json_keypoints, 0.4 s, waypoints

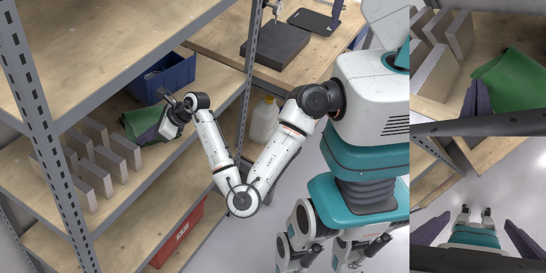R 305 14 1287, 0 0 -100, 0 -100 0, 128. L 212 685 979, 24 63 -74, 93 -36 0, 2. Camera -709 681 1949, 68 -15 -72, -18 -98 3
{"right": {"points": [304.5, 14.1, 1407.0, 304.6, 88.4, 1287.1, 304.6, -59.6, 1286.8]}, "left": {"points": [182.8, 609.7, 1068.3, 221.7, 681.0, 979.3, 201.6, 688.8, 979.4]}}

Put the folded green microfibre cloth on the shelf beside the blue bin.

{"right": {"points": [304.6, 14.3, 1407.0, 304.7, 88.5, 1287.2, 304.6, -59.5, 1286.8]}, "left": {"points": [186.8, 607.7, 1092.1, 225.1, 679.2, 1003.0, 206.4, 686.4, 1003.1]}}
